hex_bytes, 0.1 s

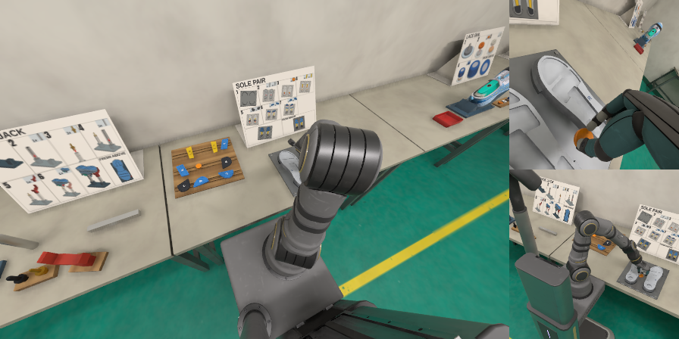R 243 582 439, -6 100 2, 88 4 47, 7, tips 13 25 105, 13 52 105, 6 37 57. Base. Head -23 54. Camera 642, 0 81 58, 100 0 0

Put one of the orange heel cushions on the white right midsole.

79E89E80880A82182FFFF800800800800800800800800800800800800800800
